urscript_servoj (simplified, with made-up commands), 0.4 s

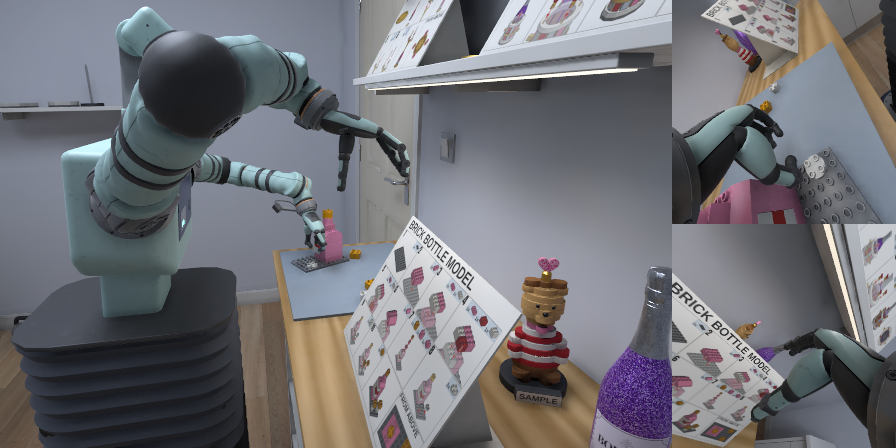R joints 121 87 -81 135 -148 123 -141, 412 -265 384, 16 -27 -95, 93 -27 24, 81, tips 13 -10 103, 18 89 104, 3 89 105. L joints 24 77 -31 118 105 -59 -11, 399 268 72, 0 1 -100, -48 88 1, 19, tips 12 -17 91, 14 -62 91, 5 -36 60. Torso joints 274. Base. Camera 228 -883 504, 19 94 -29, 98 -20 -2
right: servoj([2.1133, 1.5105, -1.4147, 2.3563, -2.5839, 2.1491, -2.4534])
right: rq_move(0)
right: set_thumb([0.013, -0.010, 0.103])
right: set_index([0.018, 0.089, 0.104])
right: set_middle([0.003, 0.089, 0.105])
left: servoj([0.4207, 1.3454, -0.5339, 2.0579, 1.8377, -1.0350, -0.1899])
left: rq_move(195)
left: set_thumb([0.012, -0.017, 0.091])
left: set_index([0.014, -0.062, 0.091])
left: set_middle([0.005, -0.036, 0.060])
set_torso([0.274])
set_base([0.000, 0.000, 0.0000])

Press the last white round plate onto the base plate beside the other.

left: servoj([0.5569, 1.2584, -0.6204, 2.1308, 1.5077, -1.0798, 0.3695])
left: rq_move(165)
left: set_thumb([0.013, -0.011, 0.091])
left: set_index([0.013, -0.067, 0.091])
left: set_middle([0.005, -0.036, 0.062])
